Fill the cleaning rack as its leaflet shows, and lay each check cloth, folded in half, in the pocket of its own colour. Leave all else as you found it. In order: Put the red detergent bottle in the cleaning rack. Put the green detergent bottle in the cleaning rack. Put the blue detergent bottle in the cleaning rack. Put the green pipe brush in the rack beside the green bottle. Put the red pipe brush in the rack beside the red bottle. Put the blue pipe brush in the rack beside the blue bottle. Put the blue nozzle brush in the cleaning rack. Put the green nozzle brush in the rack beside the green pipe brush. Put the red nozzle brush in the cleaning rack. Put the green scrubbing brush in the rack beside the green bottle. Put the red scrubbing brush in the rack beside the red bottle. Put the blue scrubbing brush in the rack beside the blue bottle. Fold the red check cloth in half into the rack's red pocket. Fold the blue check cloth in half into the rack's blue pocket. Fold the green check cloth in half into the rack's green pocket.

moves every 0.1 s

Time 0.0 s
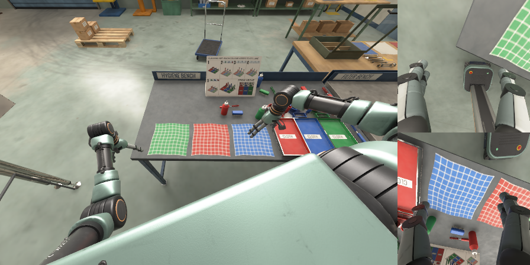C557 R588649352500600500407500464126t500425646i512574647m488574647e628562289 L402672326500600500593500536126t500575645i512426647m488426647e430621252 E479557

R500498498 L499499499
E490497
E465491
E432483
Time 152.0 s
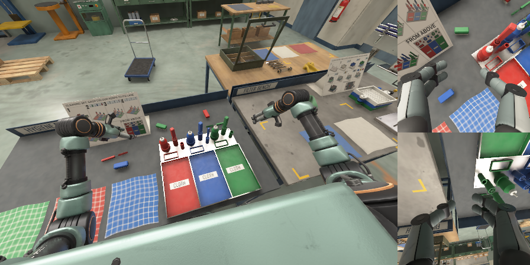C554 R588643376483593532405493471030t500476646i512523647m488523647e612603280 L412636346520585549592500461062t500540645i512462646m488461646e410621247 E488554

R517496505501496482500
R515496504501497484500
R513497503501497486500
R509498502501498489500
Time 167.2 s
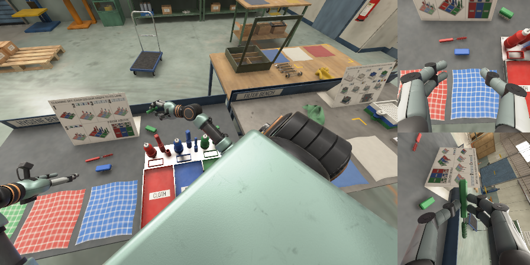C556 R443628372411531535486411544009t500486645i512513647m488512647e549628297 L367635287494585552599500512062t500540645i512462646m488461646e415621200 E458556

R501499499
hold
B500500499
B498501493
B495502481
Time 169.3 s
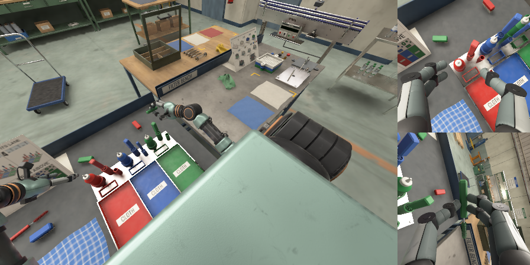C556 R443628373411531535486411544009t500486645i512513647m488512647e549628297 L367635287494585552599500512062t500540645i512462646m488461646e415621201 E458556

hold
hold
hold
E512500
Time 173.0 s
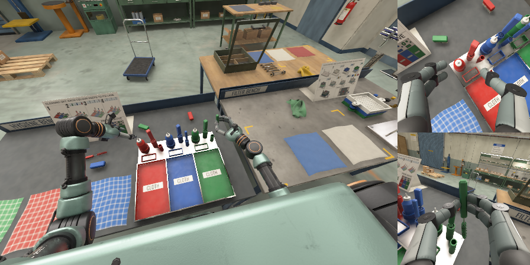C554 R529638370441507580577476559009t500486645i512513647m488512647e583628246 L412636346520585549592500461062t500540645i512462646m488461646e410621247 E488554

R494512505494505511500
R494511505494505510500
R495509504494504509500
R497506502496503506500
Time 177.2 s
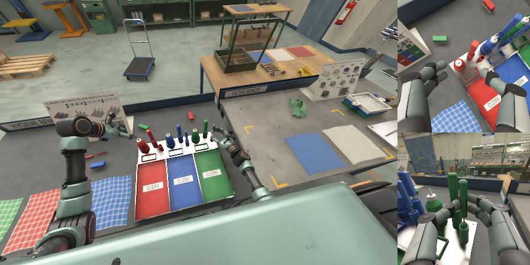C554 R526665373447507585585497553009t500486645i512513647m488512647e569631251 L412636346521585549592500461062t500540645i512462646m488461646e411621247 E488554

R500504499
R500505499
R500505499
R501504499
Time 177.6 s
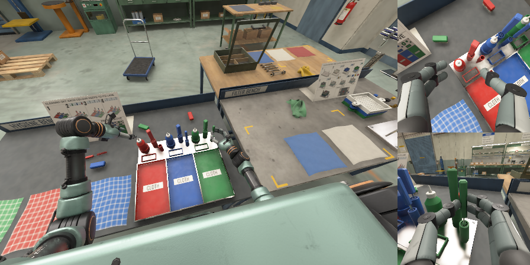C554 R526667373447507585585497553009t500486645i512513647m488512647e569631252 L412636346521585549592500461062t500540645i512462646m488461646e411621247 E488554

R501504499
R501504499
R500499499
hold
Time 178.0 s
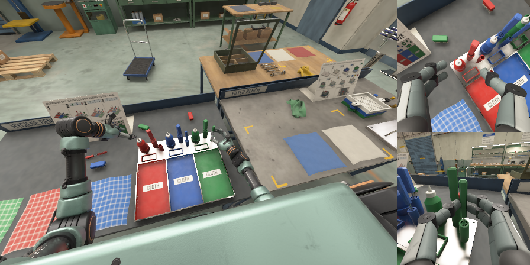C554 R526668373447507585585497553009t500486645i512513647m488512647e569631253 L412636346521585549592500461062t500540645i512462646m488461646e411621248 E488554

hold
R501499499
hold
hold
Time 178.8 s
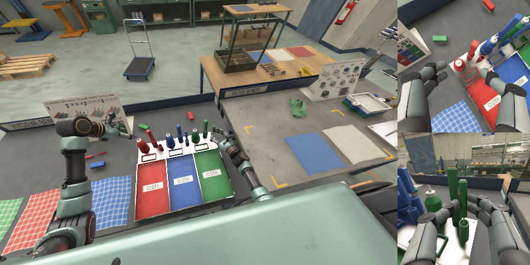C554 R526668373447507585585497553012t500485646i512514647m488514648e569631252 L412636346521585549592500461062t500540645i512462646m488461646e411621247 E488554

Rt500497500i500504500m500504500
Rt500494500i500506500m500507500
Rt500492500i500507500m500508500
Rm500506499
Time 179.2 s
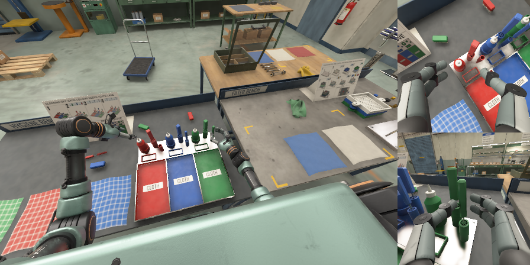C554 R526668373447507585585497553026t500478646i512521647m488521647e569631252 L412636346521585549592500461062t500540645i512462646m488461646e411621247 E488554

hold
hold
hold
hold
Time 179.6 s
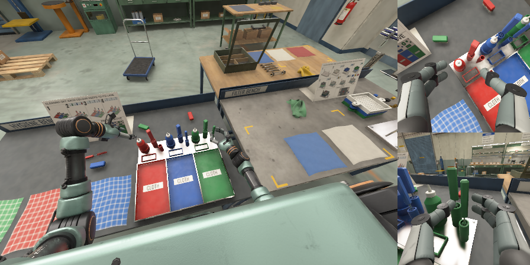C554 R526668373447507585585497553030t500476646i512523647m488523647e569631252 L412636346521585549592500461062t500540645i512462646m488461646e411621247 E488554

hold
hold
R505497492
R510494484501498499500
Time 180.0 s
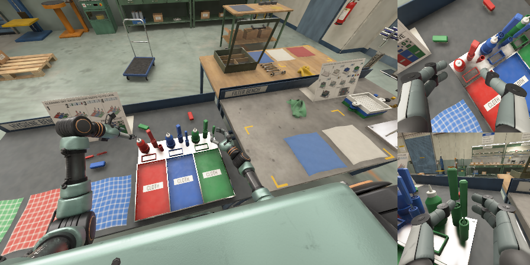C554 R527667371447507584585497553030t500476646i512523647m488523647e570631250 L412636346521585549592500461062t500540645i512462646m488461646e411621247 E488554

R514492480504495497500
R514489481506492496500
R510488487508489495500
R506488495509487494500
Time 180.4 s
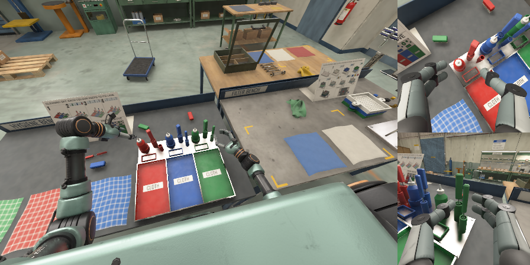C554 R531663365437503577576486563030t500476646i512523647m488523647e578629247 L412636346521585549592500461062t500540645i512462646m488461646e410621247 E488554

R504490500509487493500
R503489501508487492500
R502488500507487491500
R502487499507487490500
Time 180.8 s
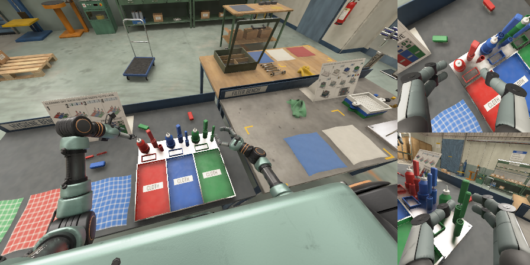C554 R532659365425504566562472573030t500476646i512523647m488523647e585627252 L412636346521585549592500461062t500540645i512462646m488461646e411621247 E488554

R503487499506487489500
R503488499505488489500
R502487500505488488500
R502487500504489486500
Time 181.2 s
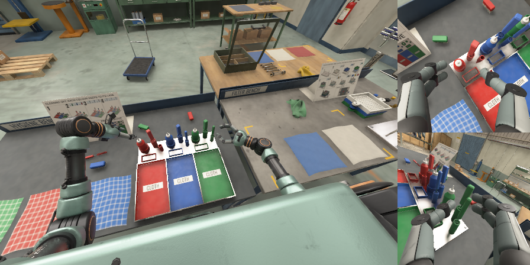C554 R533653365415514550539455580030t500476646i512523647m488523647e591624258 L412636346520585549592500461062t500540645i512462646m488461646e410621247 E488554

R502486500503490485500
R502487499502491485500
R502486499502492485500
R502486499502493484500
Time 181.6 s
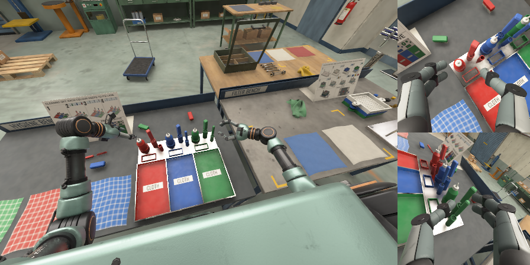C554 R534649364414532540518446582030t500476646i512523647m488523647e596621262 L412636346521585549592500461062t500540645i512462646m488461646e410621247 E488554

R501487500501495484500
R500488502500497483500
R500490505500498483500
R500492506499500483500
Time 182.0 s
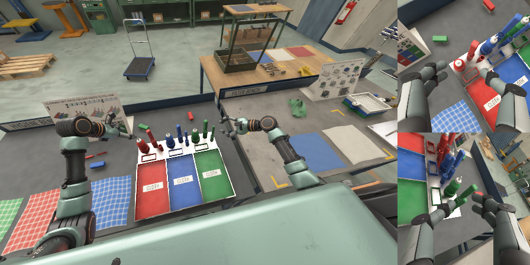C554 R534645366423553536500443582030t500476646i512523647m488523647e598619267 L412636346520585549592500461062t500540645i512462646m488461646e410621247 E488554

R500493507499502483500
R500493508499503482500
R499493508499505483500
R499493508499506483500
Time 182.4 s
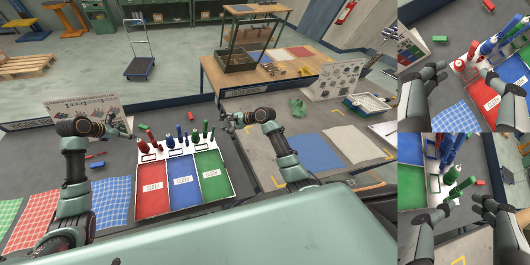C554 R535643370441571539491446584030t500476646i512523647m488523647e592621272 L412636346520585549592500461062t500540645i512462646m488461646e410621247 E488554

R500494507499507484500
R500494507499508484500
R499494507499509485500
R499494507499511486500
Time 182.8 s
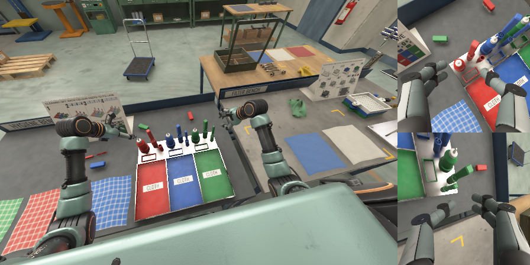C554 R535641373463582544489450586030t500476646i512523647m488523647e578624277 L412636346520585549592500461062t500540645i512462646m488461646e410621247 E488554

R500495506499512487500
R500495506499512487500
R499495505499511489500
R499496505499509491500
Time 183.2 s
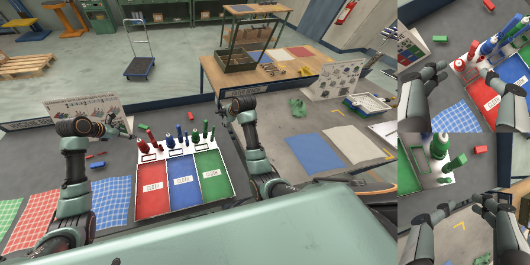C554 R535639376485587547496452588030t500476646i512523647m488523647e562625280 L412636346520585549592500461062t500540645i512462646m488461646e411621247 E488554

R500497503500507493500
R501498502500505495500
R501499500500503497500
hold
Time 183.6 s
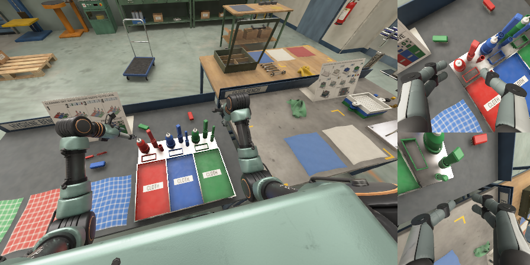C554 R536639377494588547498453588030t500476646i512523647m488523647e555625281 L412636346521585549592500461062t500540645i512462646m488461646e411621247 E488554

hold
hold
B501504501
B502510504
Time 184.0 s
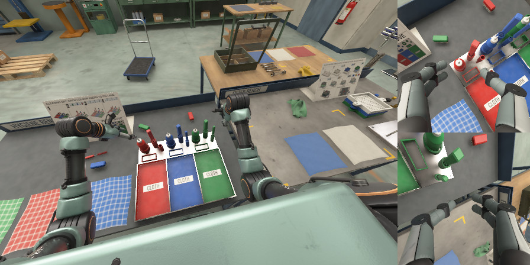C554 R535639377494588547498453588030t500476646i512523647m488523647e554625281 L411636346520585549592500461062t500540645i512462646m488461646e410621247 E488554

B504517506
B506524509
B508532511
B509538514
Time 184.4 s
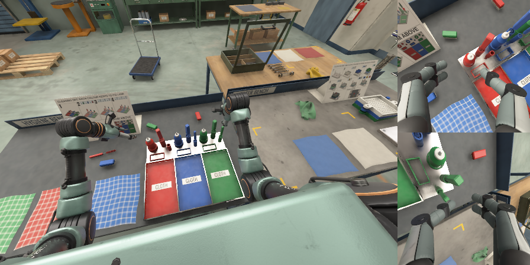C554 R535639378493588547498453588030t500476646i512523647m488523647e556625281 L411636346520585549592500461062t500540645i512462646m488461646e412621247 E488554

B510544516
B510548518
B512555520
B513558521
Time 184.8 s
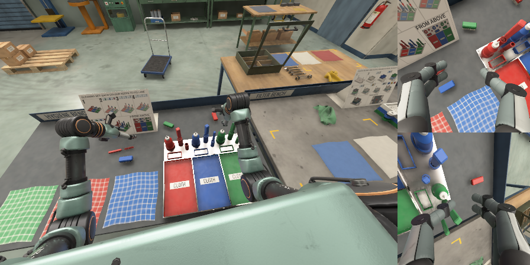C554 R535639377494588547498453588030t500476646i512523647m488523647e558625281 L412636346520585549592500461062t500540645i512462646m488461646e413621247 E488554

B514563523
B514566524
B515568525
B515570526
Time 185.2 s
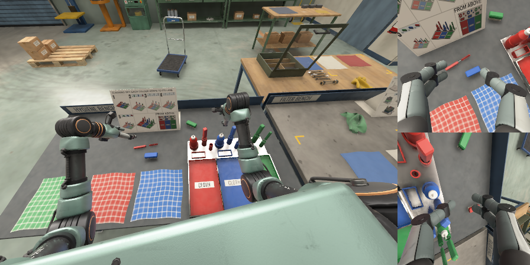C554 R535639377494588547498453588030t500476646i512523647m488523647e559625280 L412636346521585549592500461062t500540645i512462646m488461646e415621247 E488554

B515571526
B515571526
B516572527
B516571526
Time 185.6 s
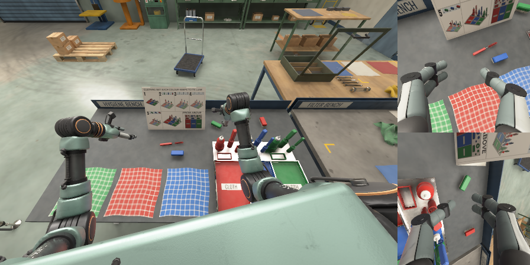C554 R535639377494588547498453588030t500476646i512523647m488523647e554625281 L412636346520585549592500461062t500540645i512462646m488461646e410621247 E488554

B515568525
B514565524
B514564524
B513559522
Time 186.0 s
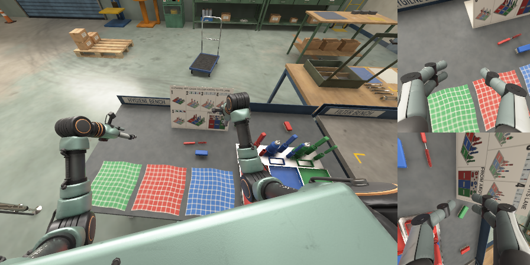C554 R536639377494588547498453588030t500476646i512523647m488523647e559625280 L412636346521585549592500461062t500540645i512462646m488461646e414621247 E488554

B512556521
B511550518
B510545516
B509539514
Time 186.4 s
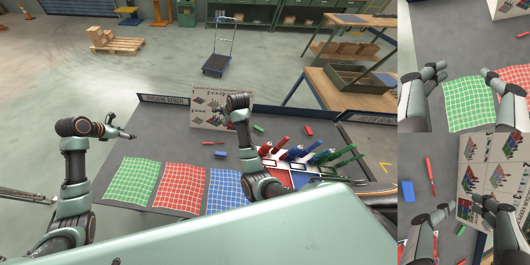C554 R536639377494588547498453588030t500476646i512523647m488523647e558625281 L412636346521585549592500461062t500540645i512462646m488461646e414621247 E488554

B507532512
B506525509
B505518507
B503511504
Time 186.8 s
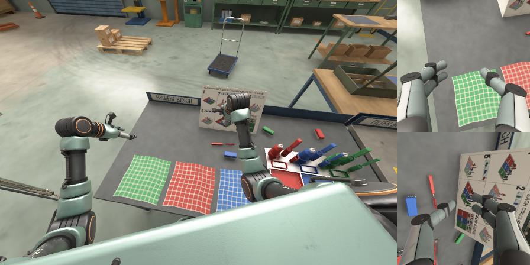C554 R536639377494588547498453588030t500476646i512523647m488523647e556625281 L413636346521585549592500461062t500540645i512462646m488461646e412621247 E488554

hold
hold
hold
E493501
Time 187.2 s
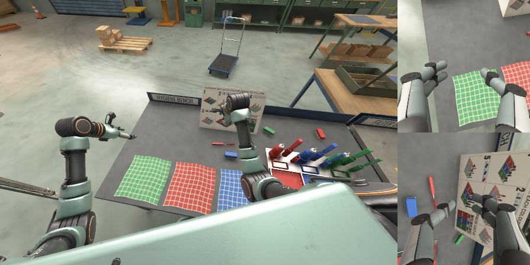C554 R535639377494588547498453588030t500476646i512523647m488523647e554625281 L412636346520585549592500461062t500540645i512462646m488461646e410621247 E488554

E474504
E453507
E446509
E460507
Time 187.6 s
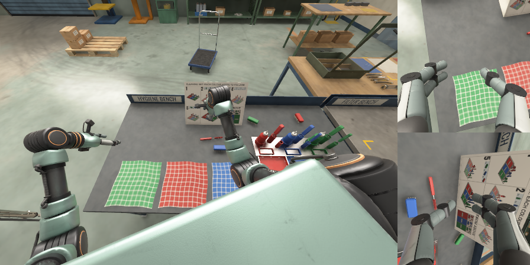C556 R510639382486588545483453586030t500476646i512523647m488523647e546624290 L394636329512585551597500477062t500540645i512462646m488461646e410621231 E478556

hold
hold
hold
hold
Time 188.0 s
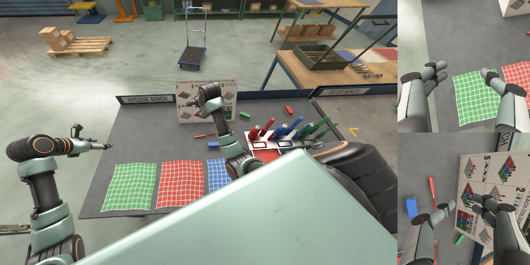C556 R502638382483588545479453586030t500476646i512523647m488523647e542624292 L389635324509585552598500482062t500540645i512462646m488461646e410621227 E475556

hold
hold
R501505498498500499500
R502511496496501498500
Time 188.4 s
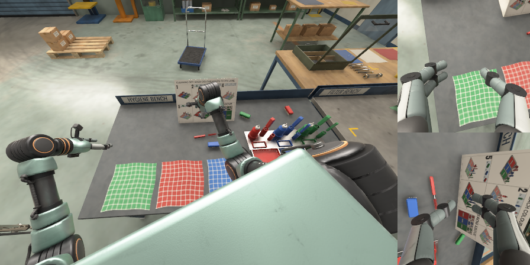C556 R502640382484589543478455586030t500476646i512523647m488523647e542624292 L389635324509585552598500482062t500540645i512462646m488461646e410621227 E475556

R502517495493502497500
R502522494491502496500
R502525493490502495500
R502527492489502495500
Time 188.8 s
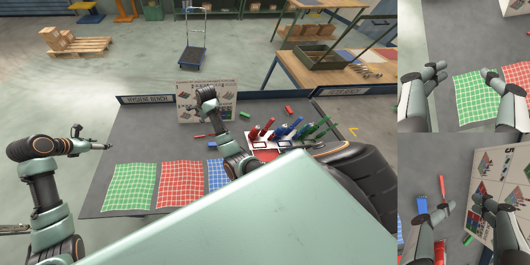C556 R503650379491595531479468592030t500476646i512523647m488523647e540623293 L389635324509585552598500482062t500540645i512462646m488461646e410621227 E475556

R502528492488502495500
R502529492488502495500
R502530492489503495500
R502531492490503495500
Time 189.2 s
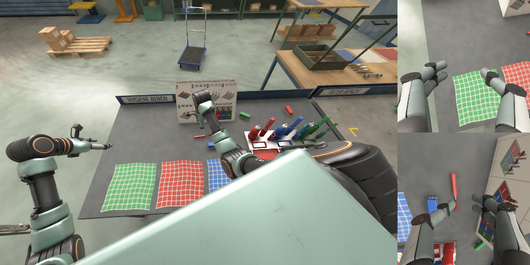C556 R504663375500599514481486597030t500476646i512523647m488523647e538621296 L389635324509585552598500482062t500540645i512462646m488461646e410621227 E475556

R502532494491502495500
R502534495492501496500
R501530496495501498500
R501526497
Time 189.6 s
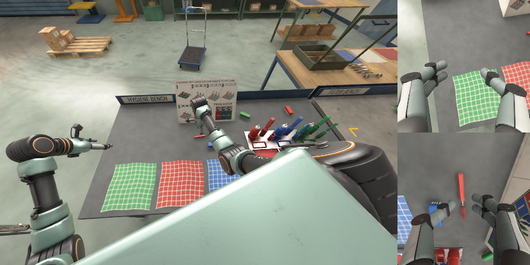C556 R504677373505600504482497598030t500476646i512523647m488523647e536620299 L389635324509585552598500482062t500540645i512462646m488461646e410621227 E475556

R501518498499500500500
R501512498
R501505500
hold
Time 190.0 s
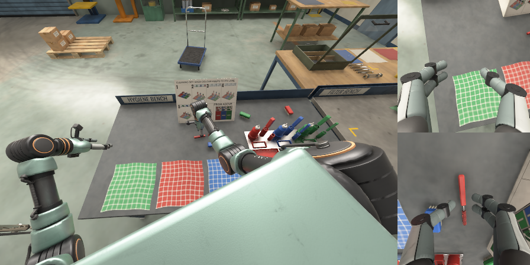C556 R505682373505600503482498598030t500476646i512523647m488523647e536619299 L389635324509585552598500482062t500540645i512462646m488461646e410621227 E475556

hold
hold
hold
R500506498
R500513498
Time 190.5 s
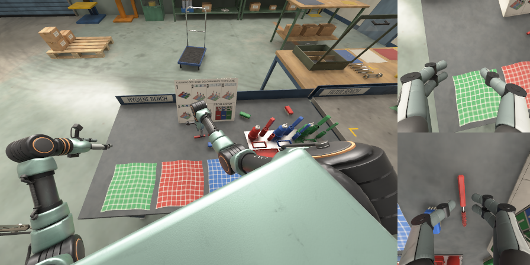C556 R504684373505600503482498598030t500476646i512523647m488523647e536619299 L389635324509585552598500482062t500540645i512462646m488461646e410621227 E475556

R500516499
R500516500
R500516499
R500514498
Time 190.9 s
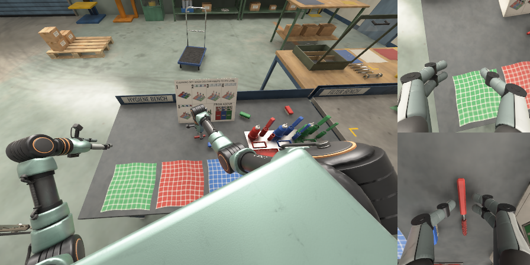C556 R504691373505600503482498598030t500476646i512523647m488523647e535619300 L389635324509585552598500482062t500540645i512462646m488461646e410621227 E475556

R501509498
R501503499
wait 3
Rt500500499
Rt500506500i500494500m500495500
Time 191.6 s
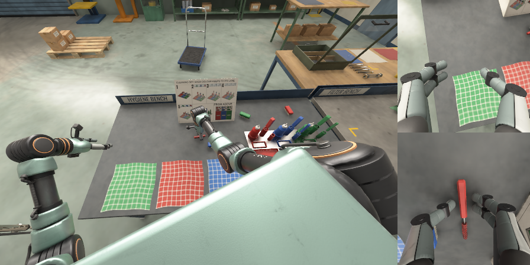C556 R504693373505600503482498598030t500476645i512523647m488523647e535618300 L389635324509585552598500482062t500540645i512462646m488461646e410621227 E475556

hold
Rt500505500i500494500m500495500
Rt500506500i500494500m500495500
Rt500506500i500494500m500495500
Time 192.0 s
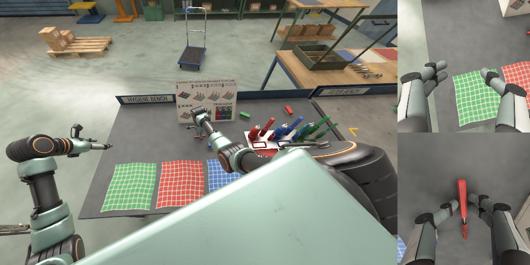C556 R504693373505600503482498598016t500482646i512515647m488516647e535618300 L389635324509585552598500482062t500540645i512462646m488461646e410621227 E475556

Rt500506500i500494500m500495500
Rt500506500i500494500m500495500
Rt500501499i500499499m500495500
Rt500504498i500496498m500499499
Rt500508497i500494497m500497498
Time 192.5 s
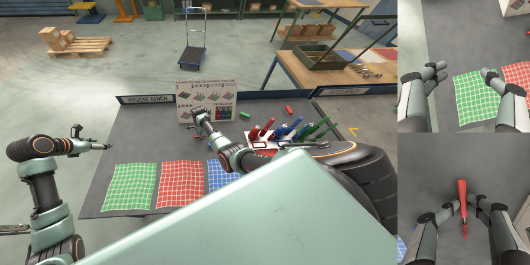C556 R504693373505600503482498598011t500484646i512512647m488513647e535618300 L389635324509585552598500482062t500540645i512462646m488461646e410621227 E475556

Rt500512496i500491497m500494497
Rt500512495i500491497m500493497
hold
R501494499
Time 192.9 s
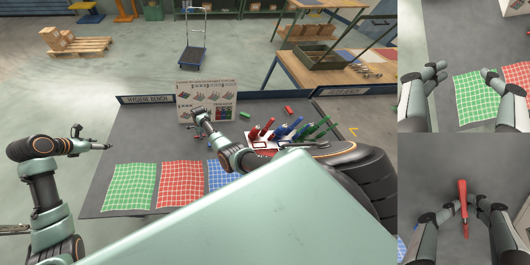C556 R504693373505600503482498598009t500486646i512512647m488513646e535618300 L389635324509585552598500482062t500540645i512462646m488461646e410621227 E475556

R501486499501500501500
R500476499502501503500
R500467499503502506500
R500466498505503509500
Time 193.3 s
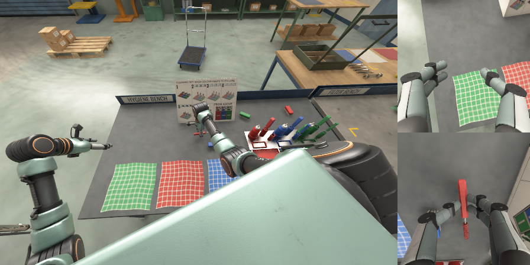C556 R504682373499600507484493598009t500486645i512512647m488513646e538621297 L389635324509585552598500482062t500540645i512462646m488461646e410621227 E475556

R499472498506503512500
R499476498507504514500
R499478499507504514500
R498479498507504514500
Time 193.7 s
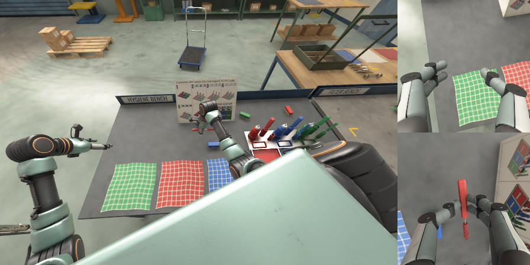C556 R502672373480596518492480598009t500486645i512512647m488513646e546625291 L389635324509585552598500482062t500540645i512462646m488461646e410621227 E475556

R498479498507505514500
R499479498507505515500
R499479498507505515500
R498480498506505515500
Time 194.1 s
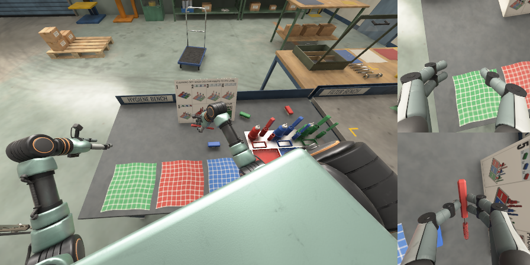C556 R501663373462588530505470595009t500486645i512512647m488513646e556627285 L389635324509585552598500482062t500540645i512462646m488461646e410621227 E475556

R498480498506505515500
R499481497506505515500
R499482496505505515500
R500483496505505515500
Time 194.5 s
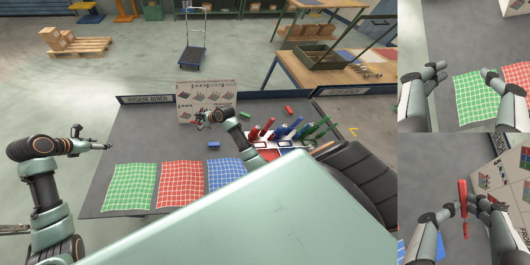C556 R500655372447575540519465592009t500486645i512512647m488513646e566628280 L389635324509585552598500482062t500540645i512462646m488461646e410621227 E475556

R501484496505505515500
R501485495505505515500
R500485495504506515500
R500484495504506515500
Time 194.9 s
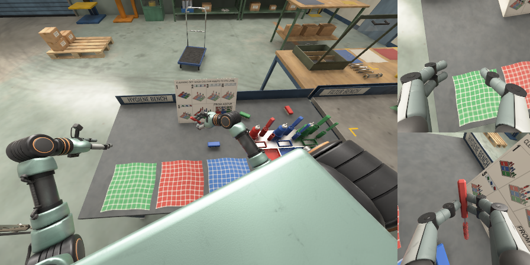C556 R499649371436559549535466587009t500486645i512512647m488513646e575627274 L389635324509585552598500482062t500540645i512462646m488461646e409621227 E475556

R500485495504506516500
R500485495504506516500
R500485495503506516500
R500484495502505515500
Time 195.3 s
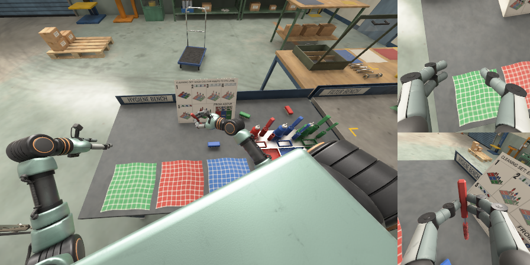C556 R499642369429541557549471582009t500486645i512512647m488513646e581626268 L389635324509585552598500482062t500540645i512462646m488461646e409621227 E475556

R500485495502505515500
R499485495502506515500
R499484495502506516500
R499484495501506516500
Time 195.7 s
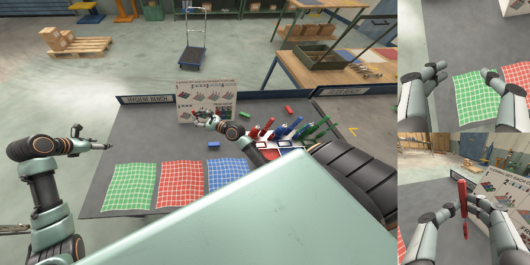C556 R499635368427523564561482577009t500486645i512512647m488513646e583626263 L389635324509585552598500482062t500540645i512462646m488461646e409621227 E475556

R499485495500506516500
R500486495500505515500
R500487496500505513500t500509496i500490496m500492497
R500490496500504510500
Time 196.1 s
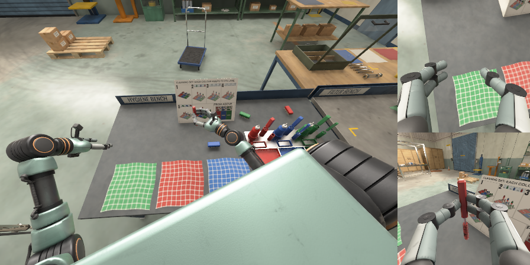C556 R498629366429509569569496572009t500486645i512512647m488513646e581626257 L389635324509585552598500482062t500540645i512462646m488461646e409621227 E475556

R500492497500503507500
R500495498
R500497499500500502500
hold
